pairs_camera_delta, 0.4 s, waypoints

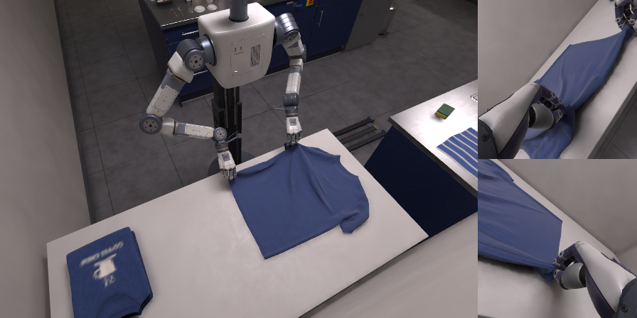R -37 84 1332, 8 74 67, 32 62 -72, 0, tips 15 49 121, 24 57 126, 3 56 125, -12 51 122, -28 53 109. L 274 -93 1404, 6 74 67, -4 -67 74, 0, tips 19 -49 121, 24 -60 127, 4 -53 124, -13 -50 122, -27 -52 109. Base. Camera 1183, 0 -59 -81

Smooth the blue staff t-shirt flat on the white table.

R: position x=-2 y=-1 z=+4 rotation rx=-0.8 ry=+0.0 rz=+0.0 thumb thumb_x=+4 thumb_y=+25 thumb_z=-15 index index_x=-4 index_y=-21 index_z=-10 middle middle_x=+1 middle_y=-9 middle_z=-4 ring ring_x=+0 ring_y=+0 ring_z=+0 little little_x=+0 little_y=+0 little_z=+0 | L: position x=-2 y=-9 z=+4 rotation rx=+0.4 ry=+8.3 rz=+8.1 thumb thumb_x=+2 thumb_y=-26 thumb_z=-15 index index_x=-5 index_y=+25 index_z=-11 middle middle_x=+1 middle_y=+6 middle_z=-4 ring ring_x=+0 ring_y=+1 ring_z=+0 little little_x=+0 little_y=+0 little_z=+0 | base forward=+0 left=+0 turn_left=+0.0
